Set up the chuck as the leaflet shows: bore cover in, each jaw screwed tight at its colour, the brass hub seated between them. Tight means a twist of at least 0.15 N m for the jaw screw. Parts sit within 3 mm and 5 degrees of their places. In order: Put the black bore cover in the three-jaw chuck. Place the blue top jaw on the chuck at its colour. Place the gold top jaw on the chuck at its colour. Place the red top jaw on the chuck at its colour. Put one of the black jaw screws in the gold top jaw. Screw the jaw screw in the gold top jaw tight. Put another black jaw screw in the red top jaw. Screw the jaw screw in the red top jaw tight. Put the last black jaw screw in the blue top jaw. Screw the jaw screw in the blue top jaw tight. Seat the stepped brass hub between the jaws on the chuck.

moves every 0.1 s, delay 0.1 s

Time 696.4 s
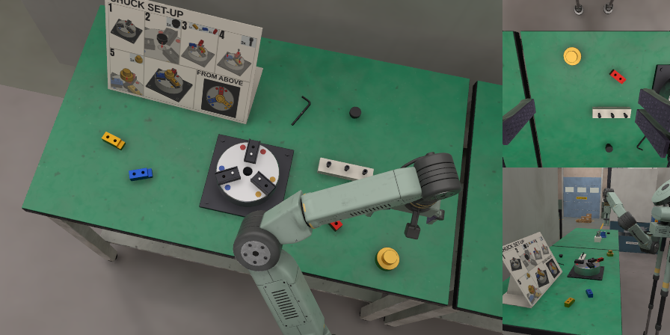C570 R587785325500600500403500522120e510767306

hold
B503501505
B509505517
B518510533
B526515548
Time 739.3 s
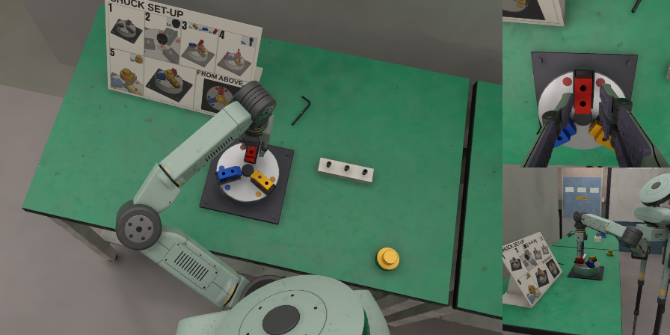C570 R510821380500600500599500483035e446780317

R553495495500468500503e523499531
R561502494500463500503e529499536
R564508494500461500495e533502538
R560516494500463500500e533507537
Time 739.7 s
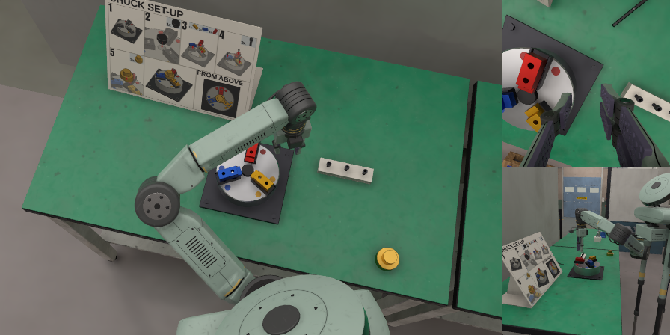C570 R533820378500600500595500530038e456778330

R558524494500465499500e534513536
R550528495500472499500e530510529
R539529496500481499500e524515524
R525523497500489499500e515519519
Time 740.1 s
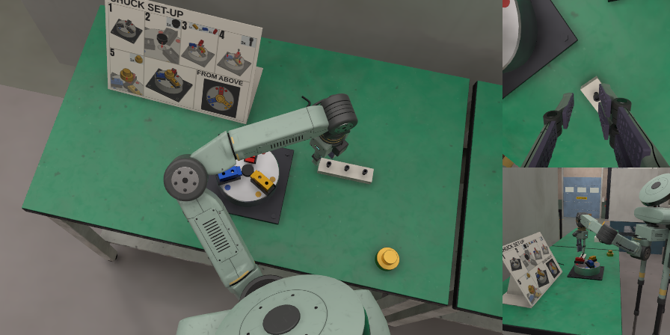C570 R556830376499600500572501569033e470781344

R510512499e506514510
hold
hold
R500500500
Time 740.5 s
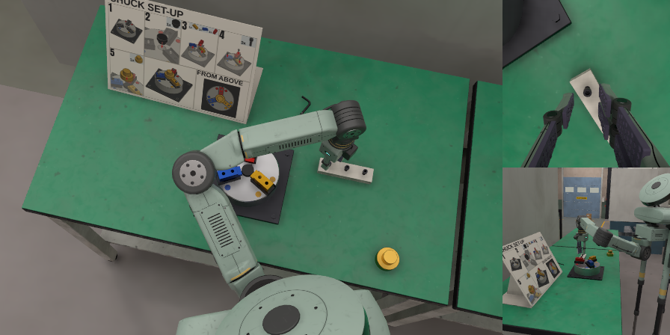C570 R560834375500600500568500573033e475786349

R500503500
R500509500
R499512501
R499510501
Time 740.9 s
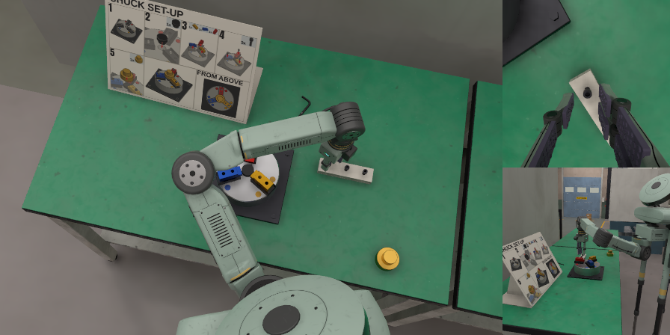C570 R560837375500600500568500573033e474787349

R499507500
R500506500
R500505500
hold
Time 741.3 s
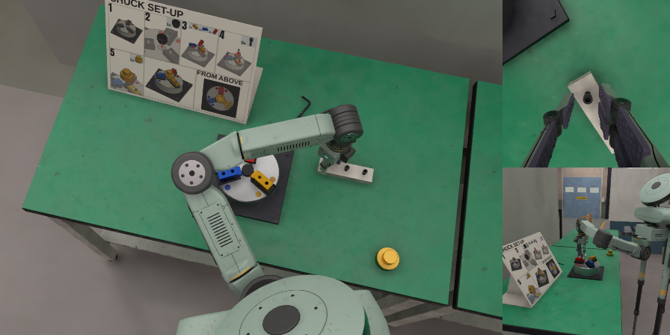C570 R560840376500600500568500573033e474789350

hold
R500500500500500500467
hold
hold
hold
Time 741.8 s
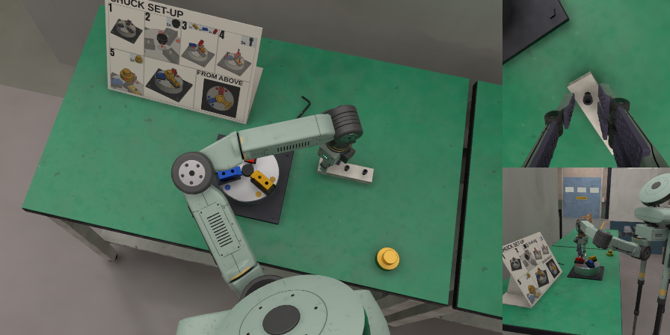C570 R560840376500600500568500573027e474789350

hold
hold
hold
hold
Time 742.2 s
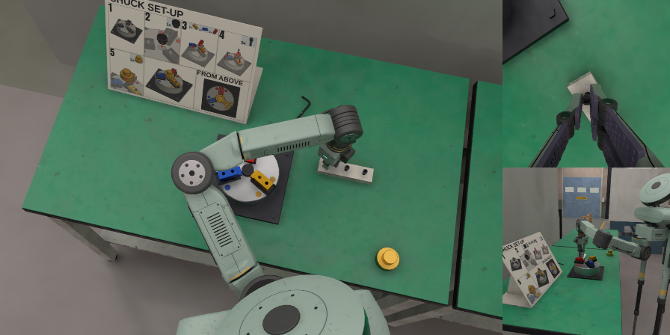C570 R560840376500600500568500573009e474789350

R500498500
R500492500
R500485500
R500480500
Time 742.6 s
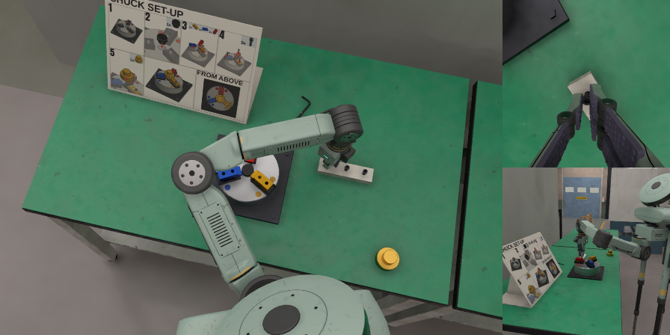C570 R560839376500600500568500573009e474788350

R500478500
R500479500
R500481500
R500489500
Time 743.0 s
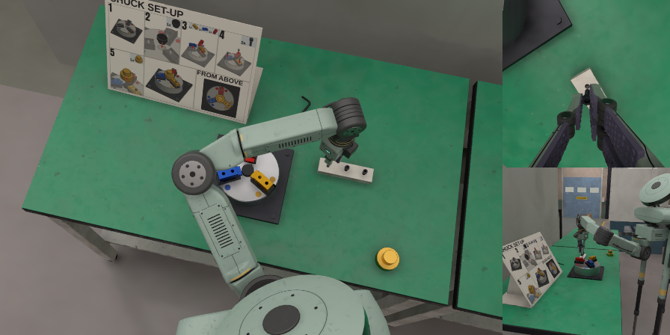C570 R560830376500600500568500573009e475784348

hold
hold
hold
R487489494500493500500
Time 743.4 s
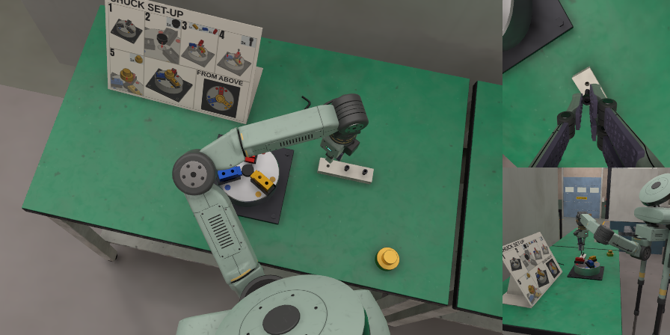C570 R560827376500600500568500573008e475783348

R474478488500487500500e479490481
R463469483500482500500e472487473
R457467481500479500500
R452471479499477501500
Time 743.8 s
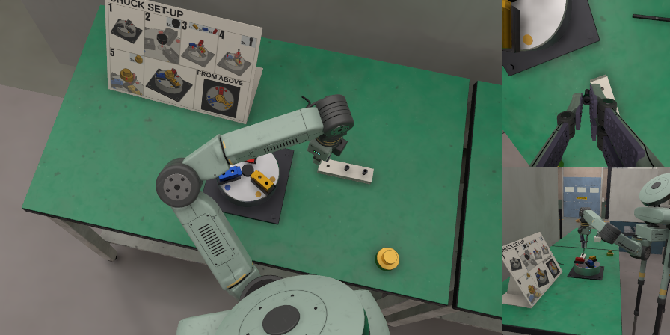C570 R548817370501600501551499586008e467779341

R449478477499476501500
R446487476499474501500e463497452
R448497477499474500500e465504453
R460511482499478500500e472508462
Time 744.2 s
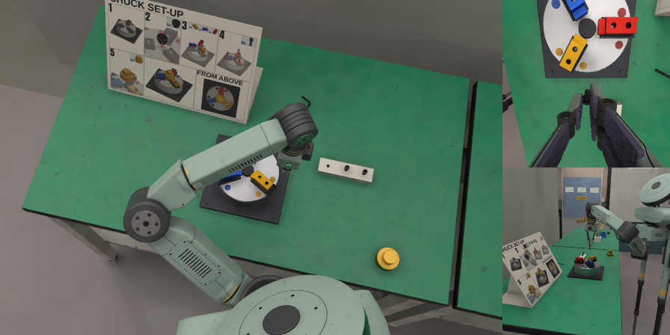C570 R526809360500600501517499598008e452775321

R475520488499485500500
R489517495499492501500
R496507499
hold
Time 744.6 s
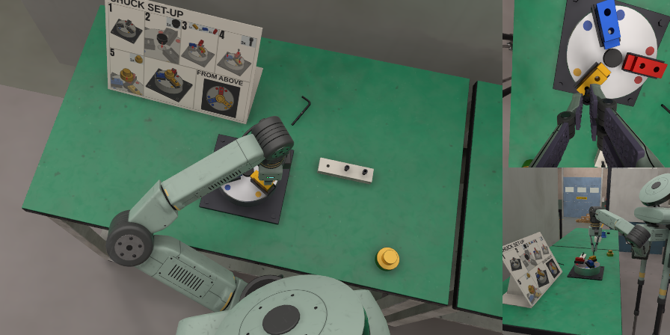C570 R517815356500600500498500600008e443778309

hold
R500499500500495500500
R500499500500490500500
R500499500500488500500
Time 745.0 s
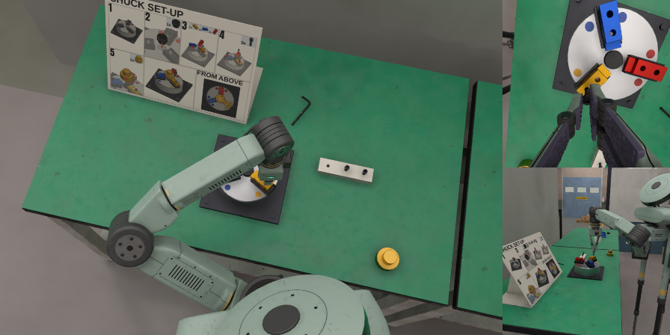C570 R517815356500600500493500600008e443777309

R500500500500489499500
R500501500500493499500
R500503500
R500505500
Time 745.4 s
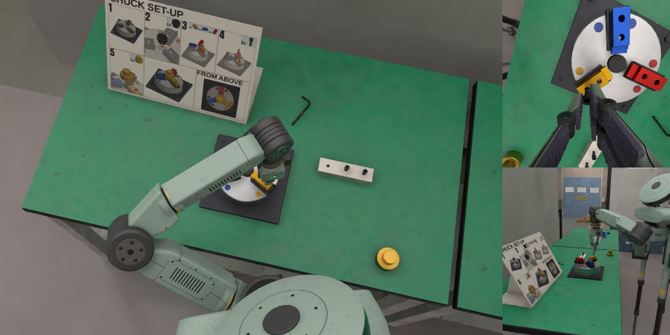C570 R517815356501600500480500598008e444775306

R500507500
R500510500
R500513500
R500512500
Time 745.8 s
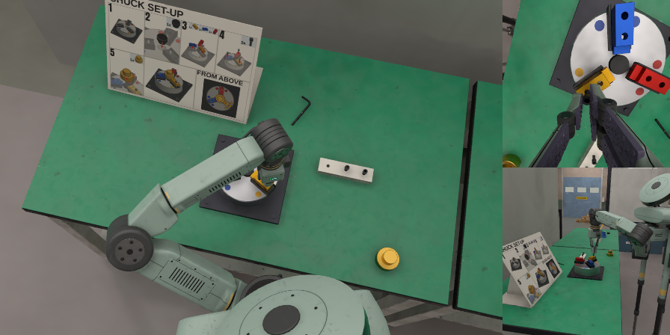C570 R517819356500600500480500598008e443776307

R500510500
R500506500
R500502500
hold
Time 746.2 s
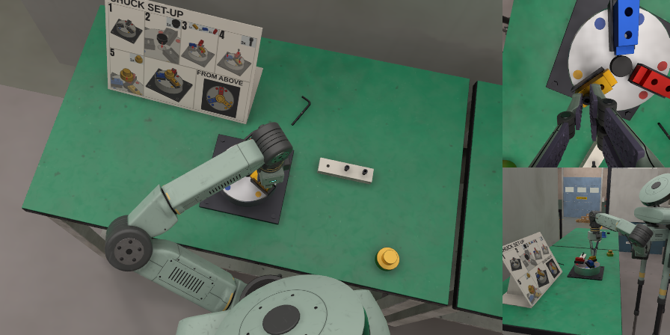C570 R517823356500600501480499598008e443777307

hold
R500500500500525500500e496518513
R499500500500550500500
R499500500499559500500
